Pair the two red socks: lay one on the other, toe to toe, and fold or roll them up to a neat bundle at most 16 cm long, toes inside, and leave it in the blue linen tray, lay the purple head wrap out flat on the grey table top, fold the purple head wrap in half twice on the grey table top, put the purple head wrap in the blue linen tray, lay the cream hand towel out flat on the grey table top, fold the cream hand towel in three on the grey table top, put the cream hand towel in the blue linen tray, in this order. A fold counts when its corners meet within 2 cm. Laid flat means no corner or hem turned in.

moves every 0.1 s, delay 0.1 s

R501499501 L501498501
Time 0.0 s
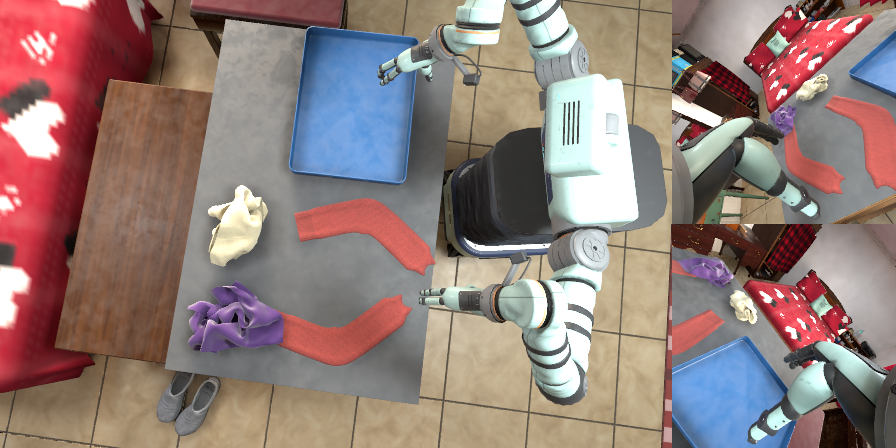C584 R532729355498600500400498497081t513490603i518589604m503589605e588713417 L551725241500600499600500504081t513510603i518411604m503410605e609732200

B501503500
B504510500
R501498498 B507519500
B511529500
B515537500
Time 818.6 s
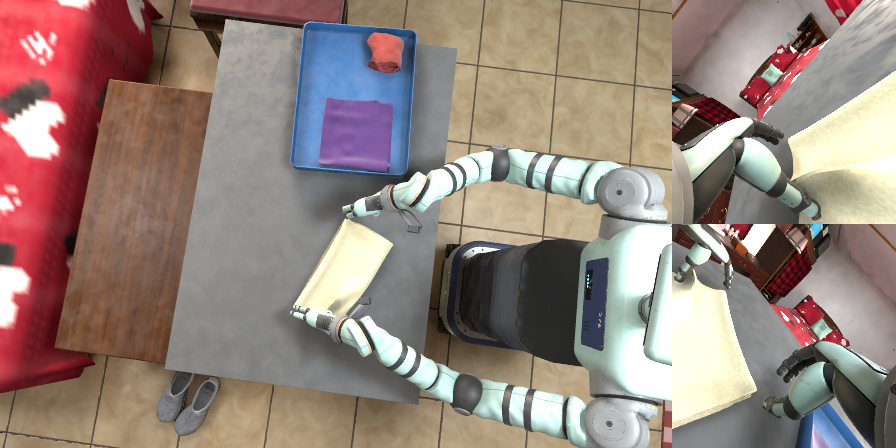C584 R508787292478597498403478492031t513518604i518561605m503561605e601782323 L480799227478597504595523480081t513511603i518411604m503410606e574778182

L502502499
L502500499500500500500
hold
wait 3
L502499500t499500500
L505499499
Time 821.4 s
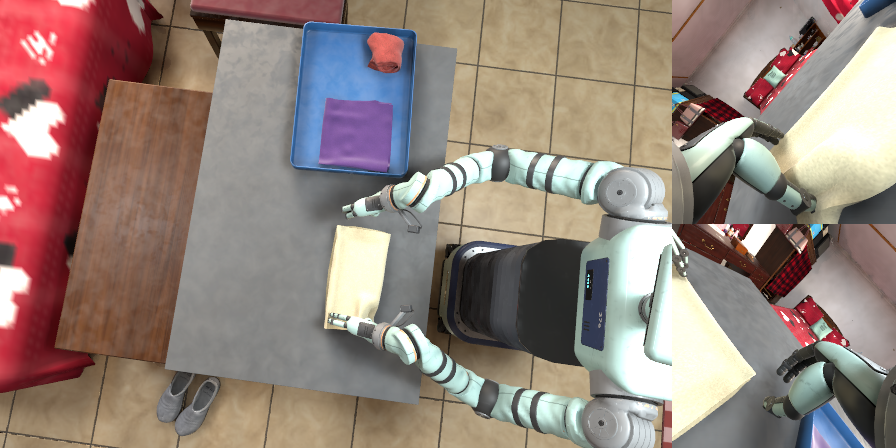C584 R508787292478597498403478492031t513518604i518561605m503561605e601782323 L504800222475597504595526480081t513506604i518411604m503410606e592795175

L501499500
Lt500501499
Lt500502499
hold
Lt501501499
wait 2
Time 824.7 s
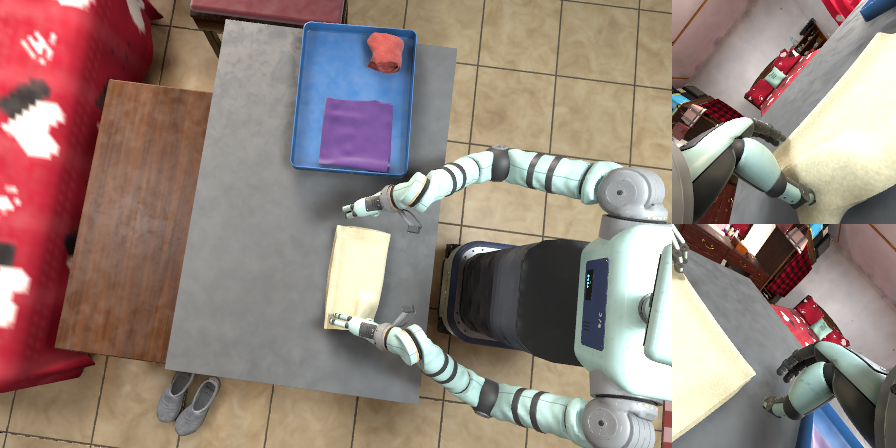C584 R508787292478597498403478492031t513518604i518561605m503561605e601782323 L505797222474596504594526480067t514497605i518420606m503416605e592795175

L500481489501508502500t500492500i500511500m500512501
L499490484502513503500t500492500i500512500m500512500
L499495482502516503500t500497500i500505500m500512500
L499497483502516503500t500498500i500505500m500505500
L499497485502516504500t500498500i500503500m500505500
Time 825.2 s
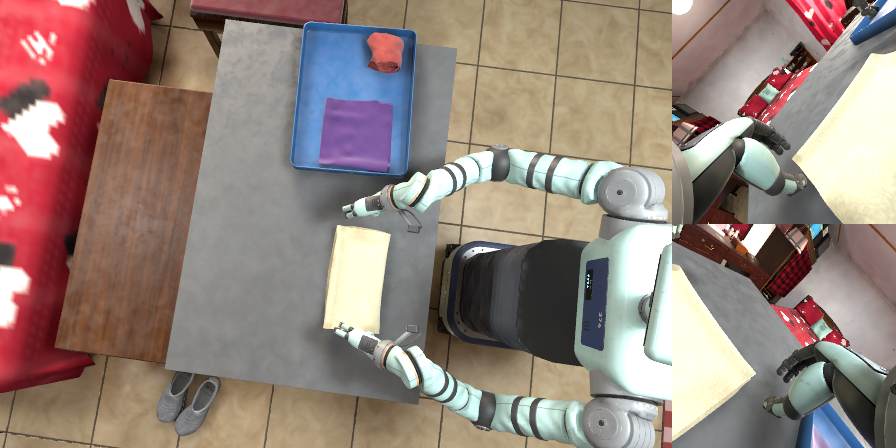C584 R508787292478597498403478492031t513518604i518561605m503561605e601782323 L504789216472595511588530464037t513484605i518436605m503434605e590793166

L498497486502516504500m500500499
L498498486502516503500t500493499i500505499m500502499
L499499487503516503500t500499500i500501500m500501500
L499500489504516503500t500496499i500503499m500502500
L499501490504515503500t500502501i500498501m500501501
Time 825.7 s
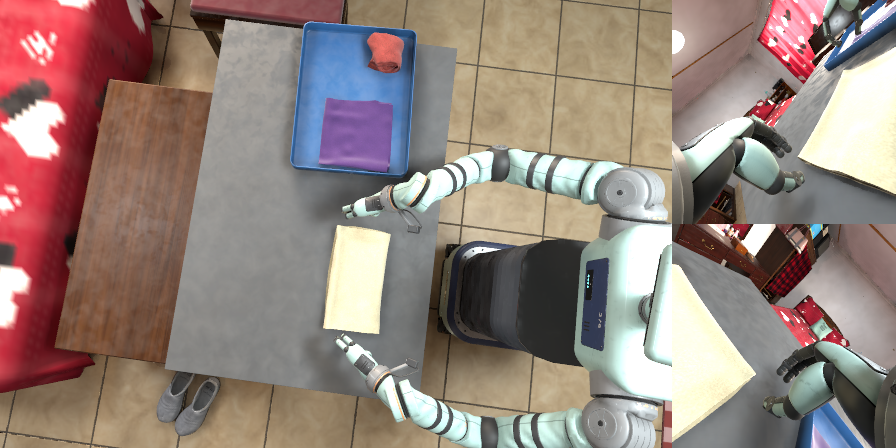C584 R508787292478597498403478492031t513518604i518561605m503561605e601782323 L503788209471593523571537440028t513480604i518441605m503438605e590789153

L498503491504515503500t500502500
L498505492504516503500
L498507493504516503500t500501500
L499508494504515503500
L499508495504514503500
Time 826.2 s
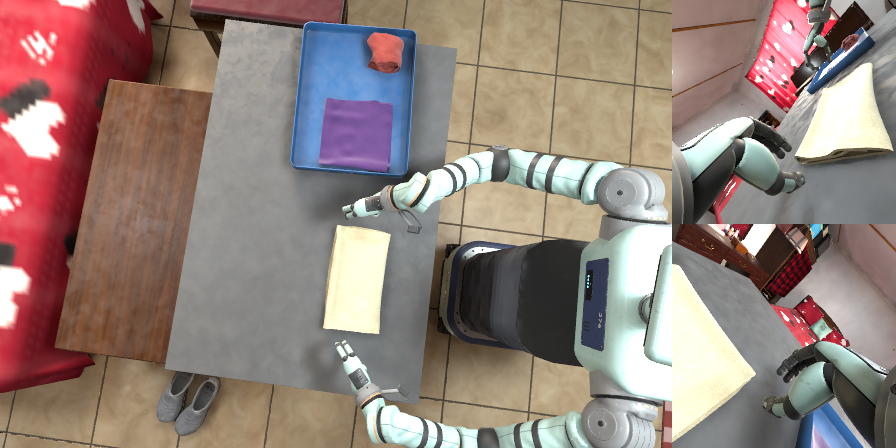C584 R508787292478597498403478492031t513518604i518561605m503561605e601782323 L502791205475589539548546425030t513482604i518439606m503439606e589786148

L499508496504513502500
L499506498504510501500
L500503499502506501500
L501500499501503501500
hold
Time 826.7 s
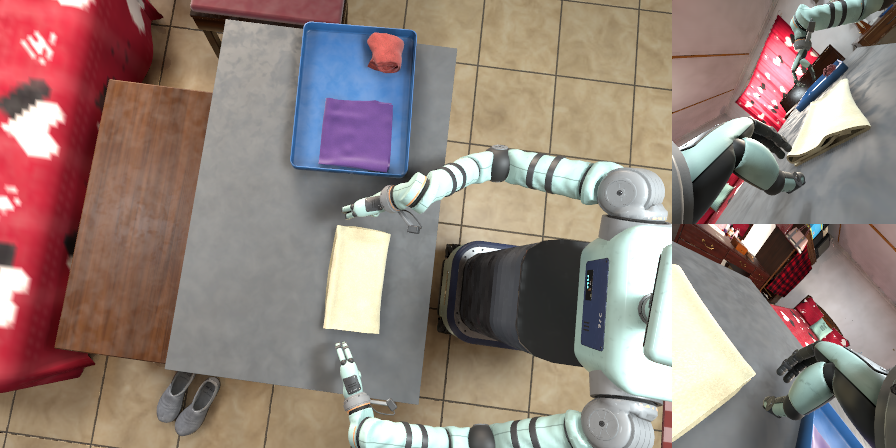C584 R508787292478597498403478492031t513518604i518561605m503561605e601782323 L501795203481585550530553421030t513482605i518439606m503439606e585784151

hold
R500498499500500499500t500496500i500503500m500504500 L500495502497496498500t500502500i500498500m500498500
R499499498500501498500t500491500i500509500m500509500 L500491504495493497500t500508500i500492500m500492500
R498499497499501496500t500491500m500509500 L500487506494491497500t500510500i500491500m500491500
R498499497499502495500 L499485507493488496500
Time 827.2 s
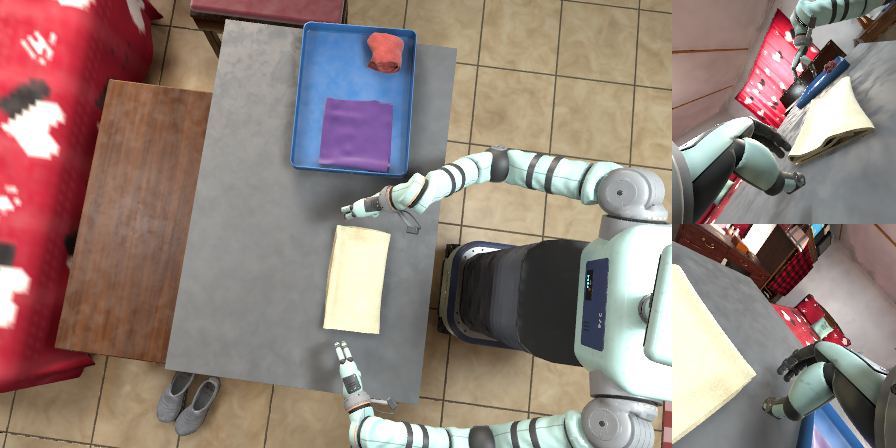C584 R508787291479598498402479492037t513515604i518564605m503565605e600781322 L501794204481587546534550420035t513484605i518437606m503437606e585783150

R497499497499502495500 L498485507492487494500
R497499496499501495500 L498488508492487494500
R497500496499502495500 L498492509492487494500
R497500496499502495500 L498495509493488493500
R497500497499501494500 L497497509493488493500
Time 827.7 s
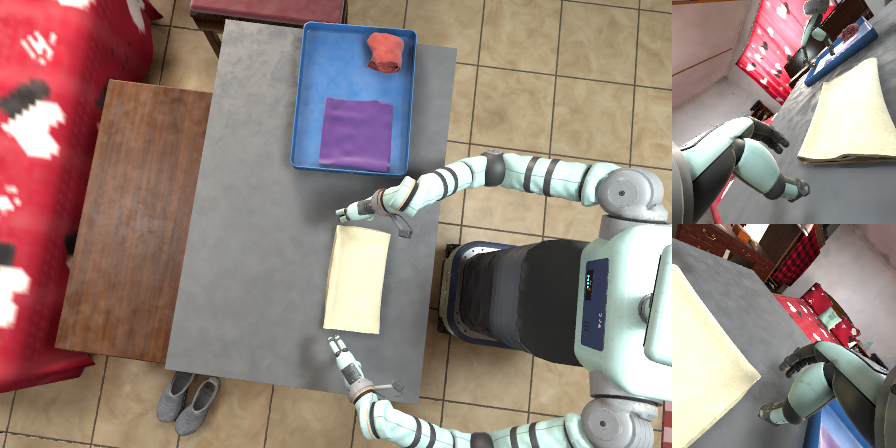C584 R506788289489599496401489496049t513509604i518570605m503571605e595778318 L499789207482594528558533425049t513492605i518430606m503430606e583779148

R498500498499501494500 L497498508493488492500
R498500498499502494500 L497498507494488492500
R497499497499502494500 L497498508494488492500
R497500497499502494500 L497498508494488491500
R498500498499502495500 L497498508495488491500
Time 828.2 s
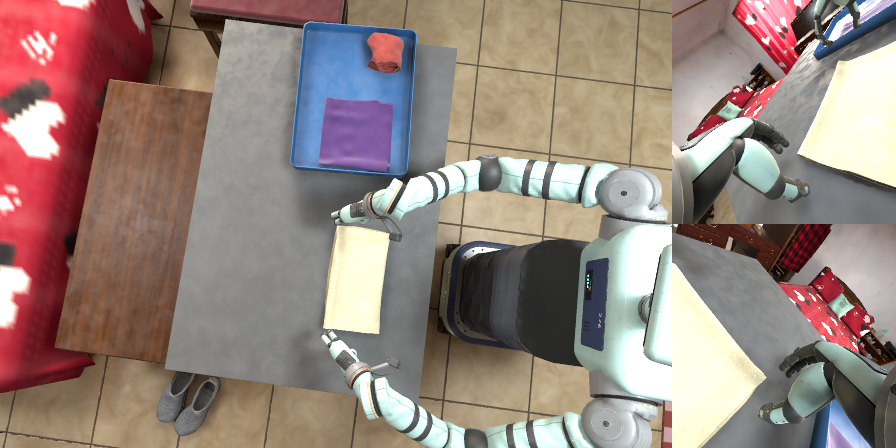C584 R505789287501600494400501499049t513509604i518570605m503571605e590773314 L497789211492599513577514438049t513492605i518430606m503430606e576773152

R498500498499502495500 L497499508495488490500
R498501497498502494500 L497499508495488490500
R497501497498501494500 L497499508496489490500
R497501497499501494500 L496499508497489490500
R497502496499502494500 L496500509497488490500
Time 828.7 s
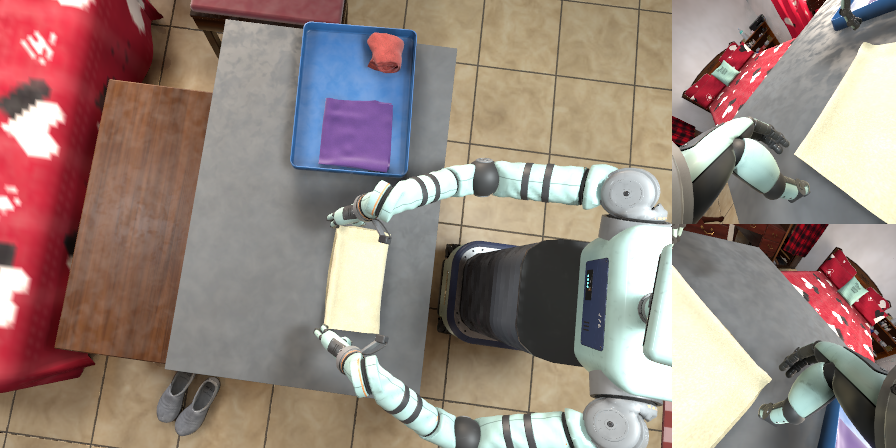C584 R503791286513599491401513502049t513509604i518570605m503571605e586769311 L494790215510599504590492457049t513492605i518430606m503430606e569767161

R496504495499502494500 L495501510497488490500
R494509494499502495500 L493504513498490492500
R492515492499501497500 L492509515498492494500
R493520493 L494516511499496496500
R496521496500500500500 L497520506
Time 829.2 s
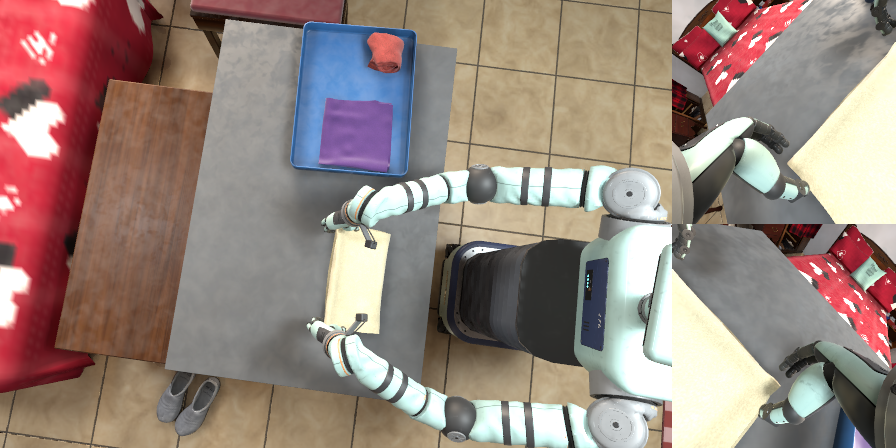C584 R500796282523597489403524504049t513509604i518570605m503571605e582763305 L491793221527596504594474477050t513492605i518430606m503430606e564759175

R499517499 L500517502500500501500
R501511499 L502511500
R503505500 L502505500
R503500500
hold
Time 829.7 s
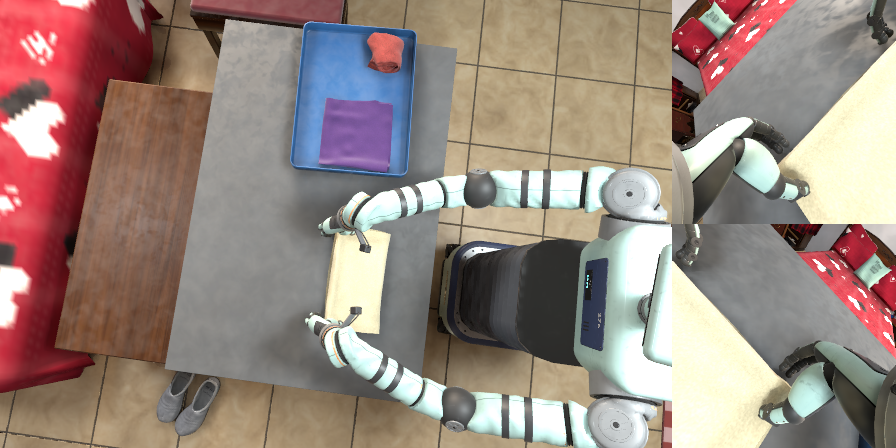C584 R498805281523597489403524504049t513509604i518570605m503571605e582764303 L489802222528596503594473477050t513492605i518430606m503430606e564760178

hold
R502497500t500506500i500494500m500495500 L502498499t500494500i500504500m500505500
L502498498
R502497501t500506500m500495500 L502498498500500501500i500504500m500505500
R502497501499501499500t500504500i500496500m500495500 L502499498t500495500i500506500m500506500
R502497500t500504500i500496500m500495500 Lt500496500m500506500
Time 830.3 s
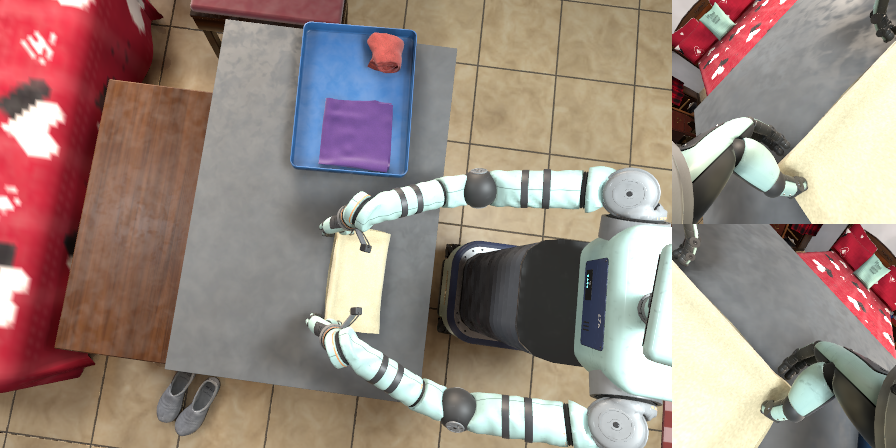C584 R498804282523597489403524504040t513514604i518565605m503566605e582764303 L489802222527596503594474478041t513487605i518434606m503434606e565761178

R502498500500500500500m500495500 Lt500496500i500506500m500506500
R502498500t500503500i500496500m500495500 Lt500496500i500507500m500506500
Rt500503500m500495500 Lt500496500i500507500m500506500
Rt500504500i500497500m500495500 Lt500496500i500507500m500506500
Rt500504500i500497500m500495500 Lt500495500i500507500m500506500
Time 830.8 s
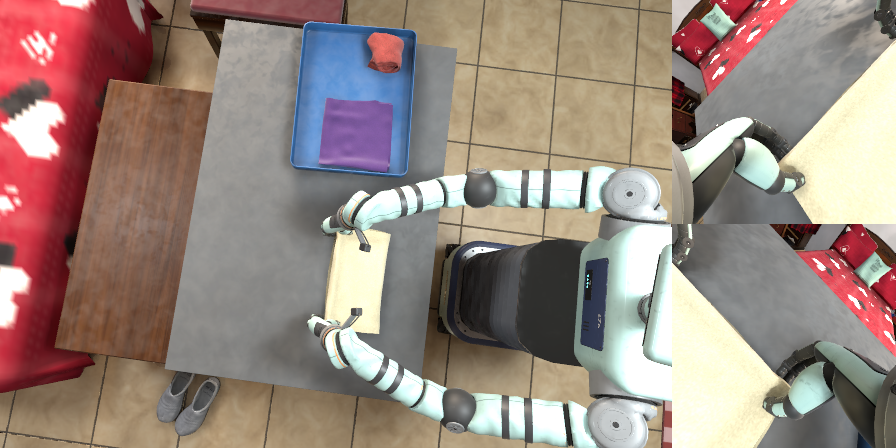C584 R498804282524596488403524505029t513518604i518560605m503559605e582763303 L489802222527596503594474478026t513482605i518443606m503443606e565761177

Rt500504500i500497500m500495500 Lt500495500i500507500m500506500
Rt500504500i500497500m500495500 Lt500495500i500507500m500506500
Rt500504500i500497500m500495500 Lt500495500i500507500m500506500
Rt500504500i500497500m500495500 Lt500495499i500508499m500506499
Rt500504500i500497500m500495500 Lt500494499i500508498m500506499
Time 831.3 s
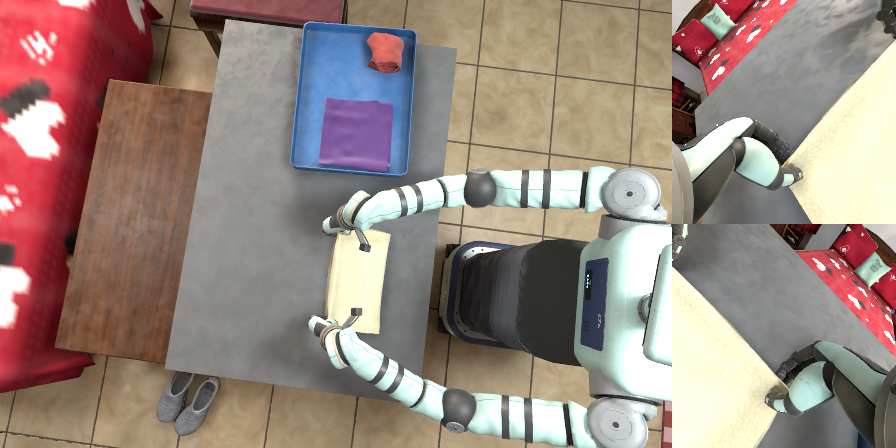C584 R498804282524596488403524505018t513523604i518555605m503551605e582763303 L489802222527596503594474477011t513475605i518452606m503452606e565761177

Rt500504500i500497500m500495500 Lt500494500i500508498m500506500
Rt500504500i500497500m500495500 Lm500505500
Rt500504500i500497501m500495500 Lt500499500m500506500
Rt500504500i500497501m500494500 Lt500492498i499505498m500504498
Rt499505500i500496500m500494499 L502498500t500486496i498508497m501506497
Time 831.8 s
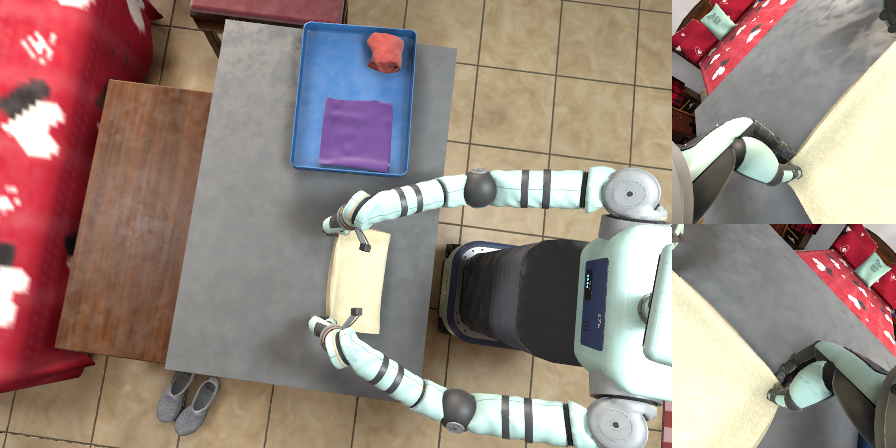C584 R498804282524596488403524505007t513528605i518551605m503545606e582763303 L489802222527596503594474478004t513474606i519458606m503457607e565761177

Rt499506500i500494500m500494499 Lt501481494i498510496m501506496
Rt500507500i500493500
Rt500506499m501497498
Rt500503499i500492498m501497498
Rt500509497i499495498m501494497
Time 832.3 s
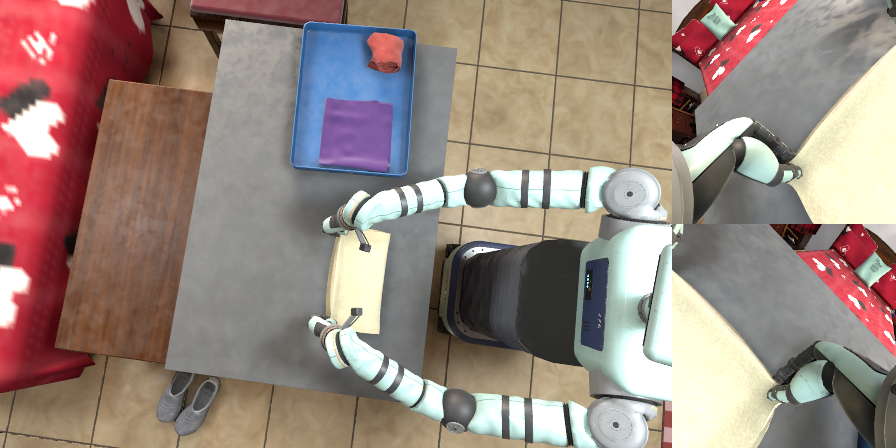C584 R498804282524596488403524505002t513530606i518546606m502543607e582763303 L489802222527596503594474477002t513474605i519459605m504459606e565761177

Rt500514496i499493497m501492497
Rt501520494i498491496m501492496
Rm501492496
R502497500 L502497500
R502492500t501520493i499491496 L503492499501500500500
